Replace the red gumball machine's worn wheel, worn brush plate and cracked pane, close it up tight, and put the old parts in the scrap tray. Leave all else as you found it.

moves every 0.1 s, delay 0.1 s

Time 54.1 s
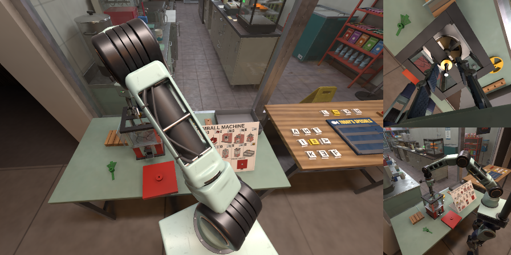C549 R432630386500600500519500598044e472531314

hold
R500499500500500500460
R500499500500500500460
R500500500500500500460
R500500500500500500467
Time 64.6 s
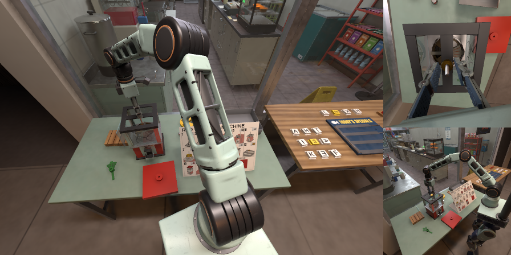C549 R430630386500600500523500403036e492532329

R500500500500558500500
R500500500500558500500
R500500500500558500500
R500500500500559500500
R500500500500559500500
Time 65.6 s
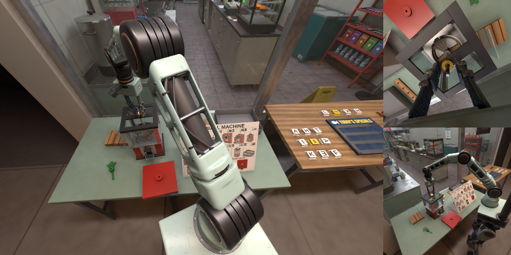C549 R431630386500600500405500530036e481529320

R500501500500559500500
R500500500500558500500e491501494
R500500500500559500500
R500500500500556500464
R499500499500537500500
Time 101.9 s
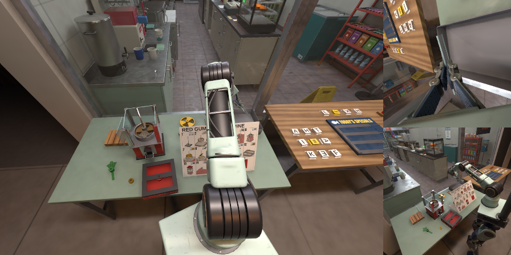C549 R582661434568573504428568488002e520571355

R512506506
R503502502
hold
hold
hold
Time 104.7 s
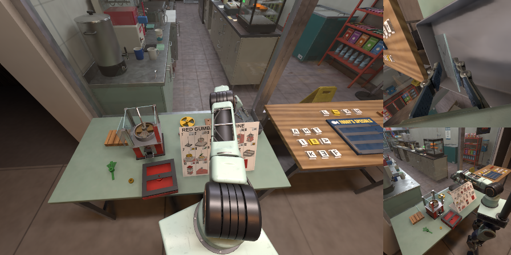C549 R590688437563578505423563493030e530594357

R487522499499500512500
R487516499499500511500
R485507500500500509500
R487496500500500506500
R492480501
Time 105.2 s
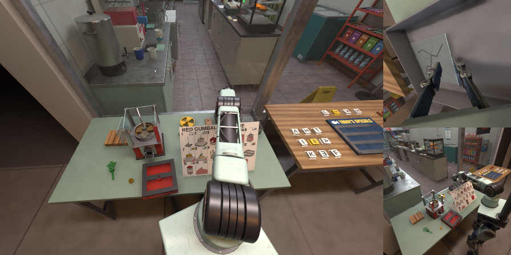C549 R583696437547588504412547493030e534595356

R497468500
R494465497500499502500
R486468493501499503500e498453495
R473469487502499503500e494445491
R462469483503499504514e487442487
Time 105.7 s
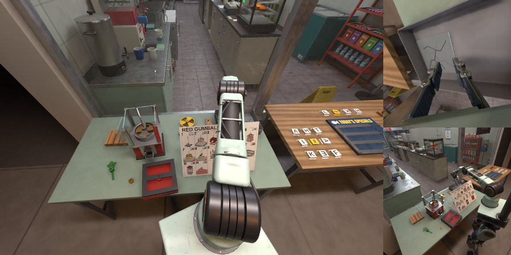C549 R577680435543590506410544493030e532571354

R458469482503498505500e484445484
R457470482503498506500
R456473481503498506500
R455475480503498505500
R456474480503499505500
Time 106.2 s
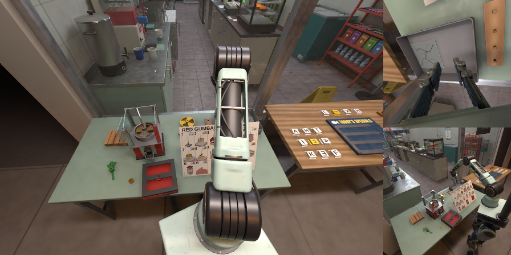C549 R553664424534593514407536491043e523544343

R457474480502499505500
R457475480502498506500
R457476480503498506500
R456474481503498505500
R455474482503498505500
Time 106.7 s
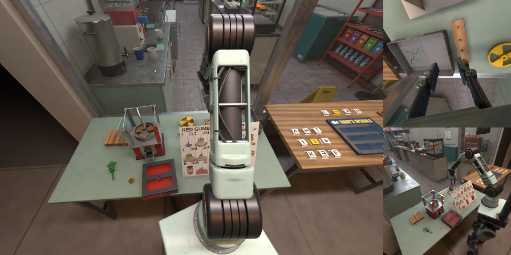C549 R530650413525594522404528490044e516526329

R454475483503498505500
R455476483503498505500
R453476483503498505500
R453477483503498505500
R453478483503498504500
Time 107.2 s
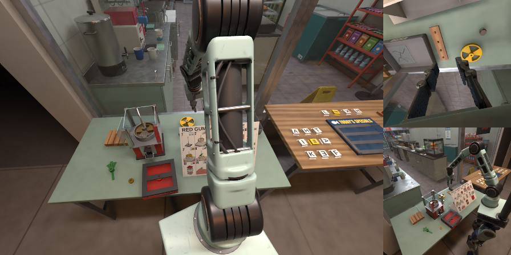C549 R505637404516594530403520488044e510516314

R452478483503498504500
R453481484503498505500
R453485485503498505500
R451488482504498505500
R450490478504498505500e494494484
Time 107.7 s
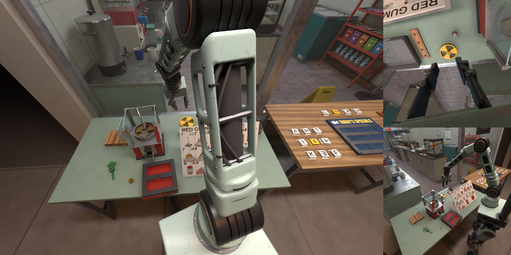C549 R479626395507593536402513485044e504511303

R451493477504498505500
R452498476504498505500
R453502475504498505500
R455505475504498505500
R456508473504498504500
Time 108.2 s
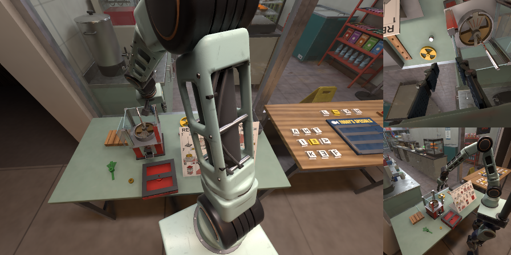C549 R453624382497590544402505483044e498509296

R459512473504498504500
R465511476503498504500
R475509481502498503500
R487505490
R496502497
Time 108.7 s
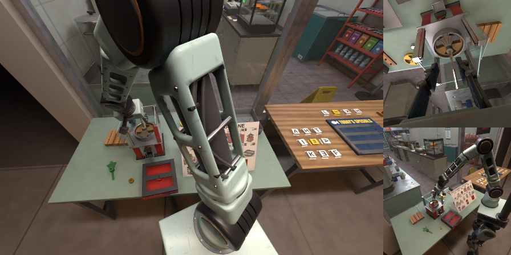C549 R434629369490586549402501479044e490510292

hold
hold
R499510506
R498521512
R497528516
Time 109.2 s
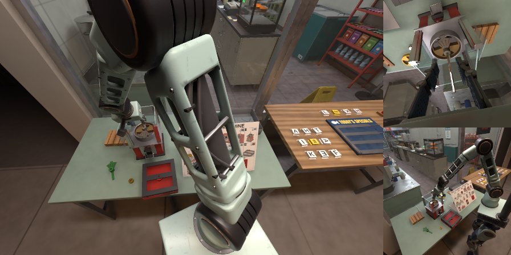C549 R434632371490587549402500479044e487512295

R498529517
R498530517
R496530516
R496530516
R496527516
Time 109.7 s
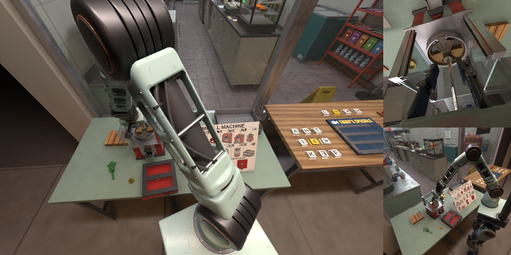C549 R432649380490587549402501479044e475522304

R497520512
R498513508
R498506504
hold
hold
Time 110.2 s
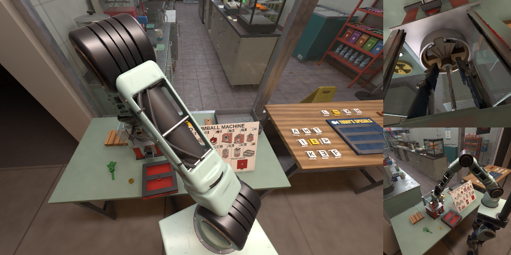C549 R431657384490587549402500479044e470527307

R501500500500500500460
R501500500500500500460
R500500500500500500460
R500500500500500500465
R500500500
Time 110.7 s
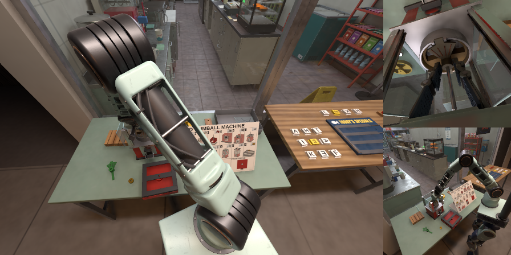C549 R431657384490587549402500479025e470527307

hold
hold
hold
R500492500e509495502
R500482500e517489502
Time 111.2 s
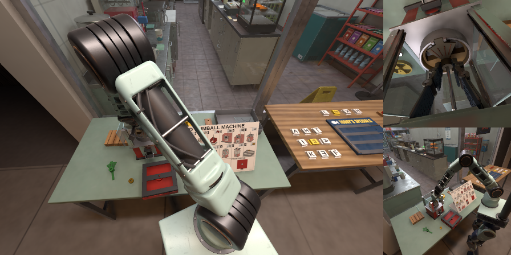C549 R431657384490587549402500479025e471527307

R501470499e525483500
R501463499e529481498
R500459500
R500460500
R500458499
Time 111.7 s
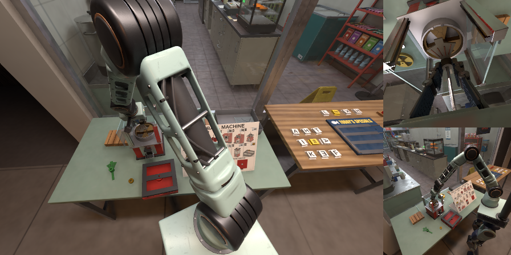C549 R431639384490587549402500479025e485517305

R500459500
R500460501
R501461501
R500465500
R501472500
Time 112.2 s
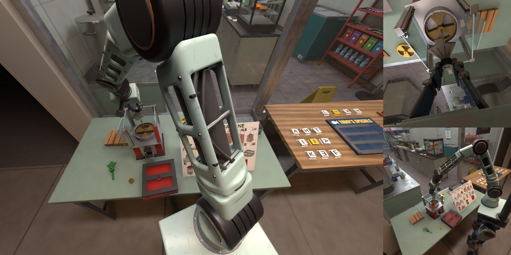C549 R431617384490587549402500479025e495511299

R501485500
R500495500
hold
hold
R514502506
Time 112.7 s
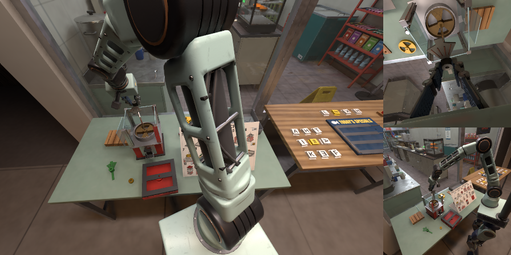C549 R431611384490587549402500479025e496510297

R530504512
R542505516500499500500
R547505518500499500500
R549506520500499500500
R550507521500499500500
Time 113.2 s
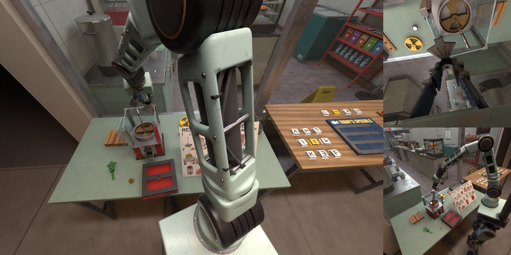C549 R450613392489586549402500478025e505508297

R549508520500499500500
R549510520
R550512522500499499500
R550513523
R551514522500499500500
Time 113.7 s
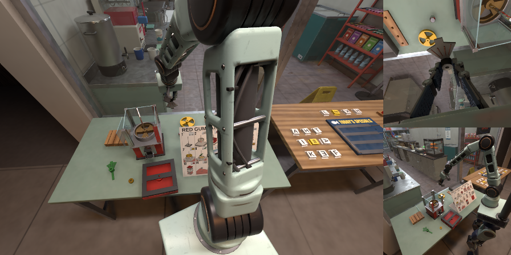C549 R477619403488587549403501476025e515509303

R551513521e531508518
R551514522500499500500e533510519
R549515522
R548517521501499500500
R547518519501499500500
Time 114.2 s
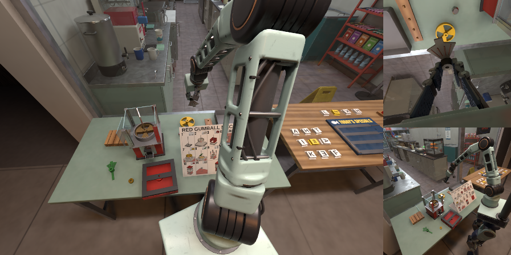C549 R504627415487587548403500474025e531515313

R546519516501499500500
R547521513500499500500
R547523512500499500500
R548525512
R548525511501499500500
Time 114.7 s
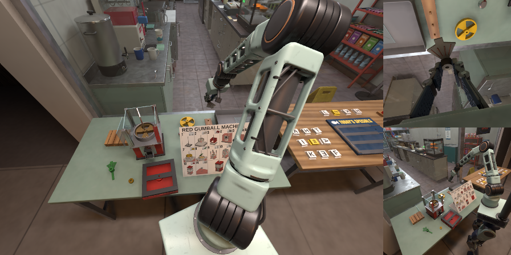C549 R530638423486587548404500472025e550526321

R546525511
R547526511500499500500
R547528511
R545527509501499500500
R546528508501499499500
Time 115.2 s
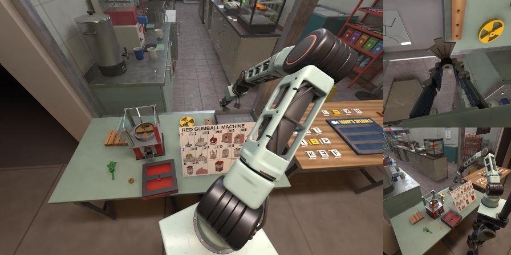C549 R555653429485587547405500470025e569543324

R546528508
R546528508500499500500
R546528507
R546528507
R545528507501499499500
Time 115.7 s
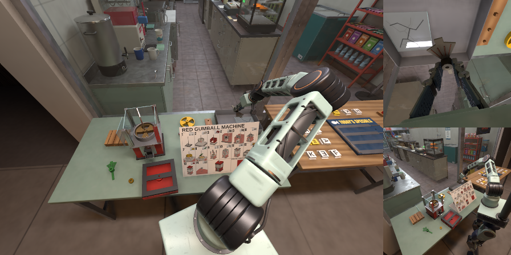C549 R580668433483587547405499468025e582565326

R544528506
R538524505
R527517504
R514509502501500499500
hold
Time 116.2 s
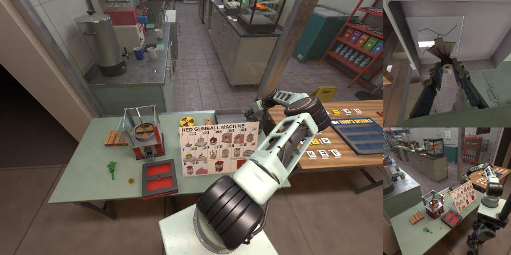C549 R600680436483587547406500467025e586583328

hold
R500500500
hold
R500502501
R499510507
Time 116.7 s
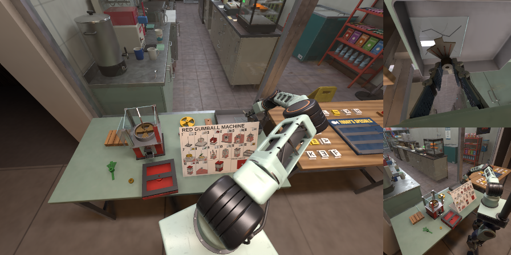C549 R600681436484586548406501466025e586583328

R498521513
R498532512
R499536507
R500530503
R500522502
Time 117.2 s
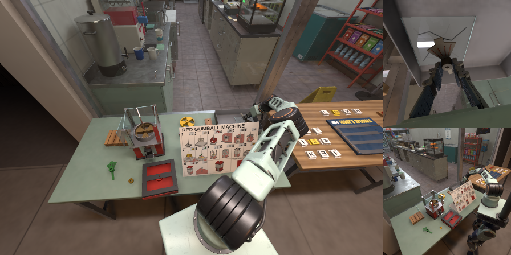C549 R600695440483586547406500466025e580600334

R501510501
hold
R500500500499500500500
hold
hold
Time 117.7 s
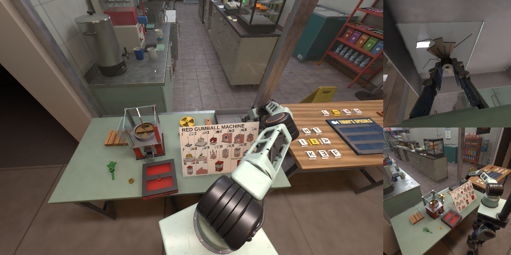C549 R600699441483587547406500466025e578603335

R500500500500500500519
hold
hold
hold
hold
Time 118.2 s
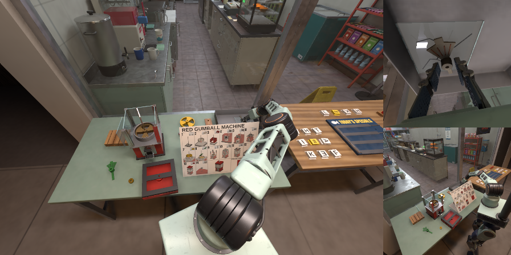C549 R600699441483587547406500466044e578603335

hold
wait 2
R502490494
R501480489
R492470489
R478469490e511454486
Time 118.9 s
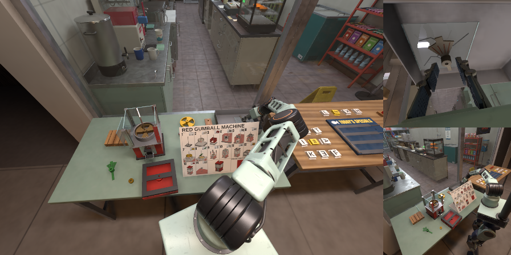C549 R599692438484586547406501467044e583591331

R468466491500501500500
R461465492
R457465493
R454466494499501501500
R455467493
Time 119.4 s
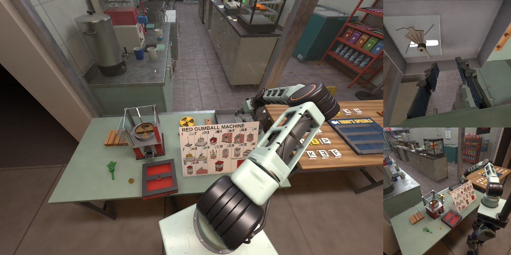C549 R578673433485586548405501469044e580564327

R455467494
R457468492499501500500
R457468491
R457468489
R458470488499501501500
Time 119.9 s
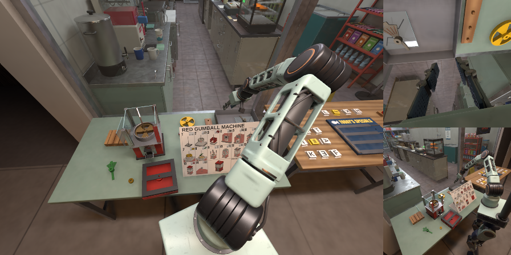C549 R555655429486587548405501470044e566541325

R458471487
R457473486
R456473485500500500500
R455473484500501500500
R456474481
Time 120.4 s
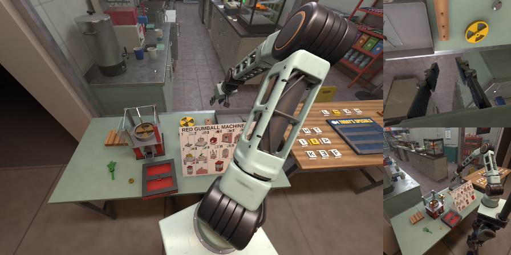C549 R531640421487586549404501472044e548524319

R458475478
R459477476499501501500
R457478475
R456480474
R456482474500501500500
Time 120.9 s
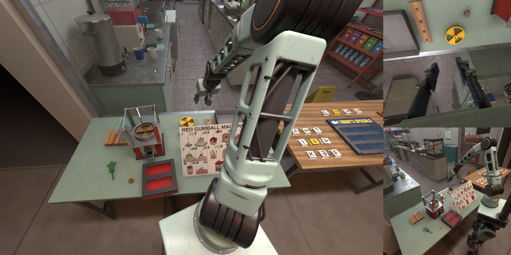C549 R510628409487586549403500474044e534514309

R455486473
R453489473
R454493474499501500500
R453496474
R452500474
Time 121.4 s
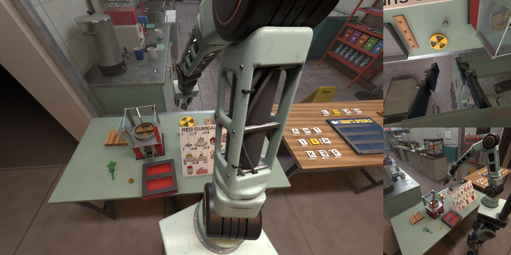C549 R482622393488586549403500476044e515506295

R453502474500501500500
R454503475
R454504475500501500500e484500497
R455508474499502500500
R454511472
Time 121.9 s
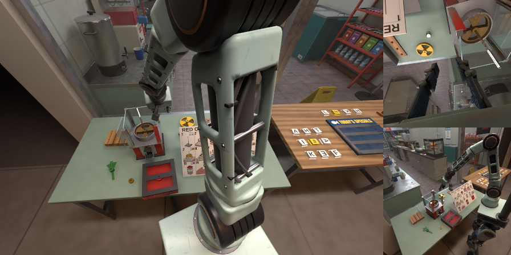C549 R457624379490587549402501478044e504506291

R454513474
R455513477500501501500
R461511482
R471508486
R485504492
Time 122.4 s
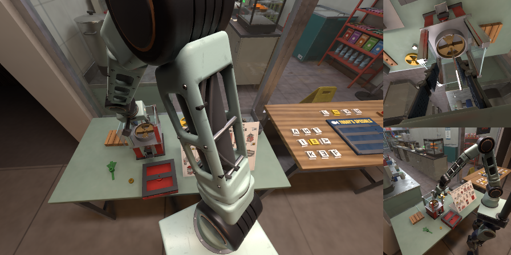C549 R436630368490587549402501479044e493510293

R495502497500500500500
hold
R500500500
R500502501
R499512506
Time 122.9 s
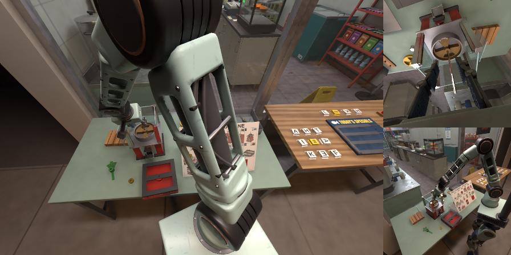C549 R435631367490587549402501480044e491510293

R497524512
R496531517
R497532518
R497533519
R496533519
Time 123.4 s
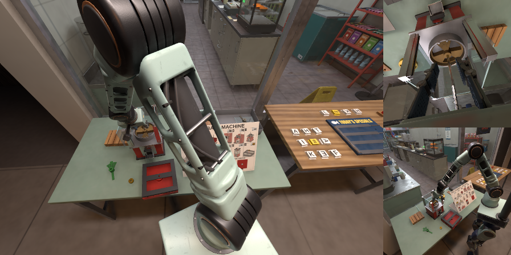C549 R433647376491587549402501480044e479519302

R496533519
R496532518
R497525514
R497515510
R498506505
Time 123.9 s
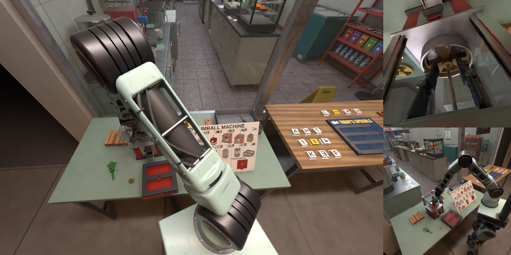C549 R431661384490587549402501480044e468530308

R500502501
R500500500
R500500500500500500460
R500500500500500500460
R500500500500500500460
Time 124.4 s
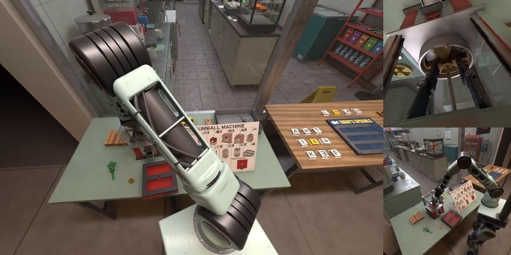C549 R431662384490587549402501479034e468530308

R500500500500500500466
hold
hold
hold
hold
